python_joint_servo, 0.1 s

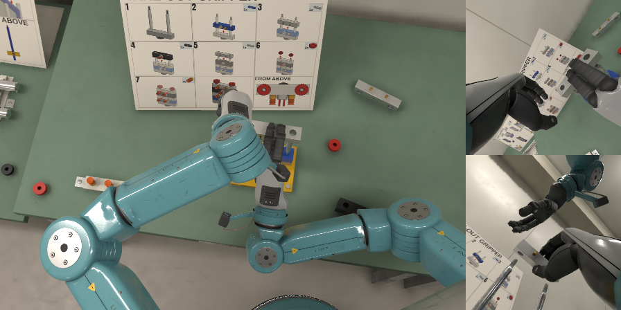R joints 53 -6 -92 81 -72 -109 84, 497 40 1046, 93 -34 -15, 14 -6 99, 16, tips 15 31 124, 21 62 125, 4 62 125. L joints 87 33 -67 115 49 -98 44, 516 129 1082, 11 26 -96, -94 35 -1, 40, tips 16 -19 124, 22 -75 126, 4 -75 125. Torso joints 318. Base. Camera 174 193 1960, 31 -7 -95, -20 -98 1
right.servo_j([0.920, -0.106, -1.612, 1.422, -1.265, -1.904, 1.461])
right.gripper.move(0.016)
right.move_thumb(0.015, 0.031, 0.124)
right.move_index(0.021, 0.062, 0.125)
right.move_middle(0.004, 0.062, 0.125)
left.servo_j([1.511, 0.576, -1.170, 2.006, 0.853, -1.714, 0.767])
left.gripper.move(0.040)
left.move_thumb(0.016, -0.019, 0.124)
left.move_index(0.022, -0.075, 0.126)
left.move_middle(0.004, -0.075, 0.125)
torso.move(0.318)
base.move(0.000, 0.000, 0.000)

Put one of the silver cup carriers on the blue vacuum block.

right.servo_j([0.915, -0.095, -1.614, 1.428, -1.259, -1.893, 1.466])
right.gripper.move(0.002)
right.move_thumb(0.018, 0.054, 0.115)
right.move_index(0.020, 0.045, 0.119)
right.move_middle(0.004, 0.054, 0.122)
left.gripper.move(0.041)
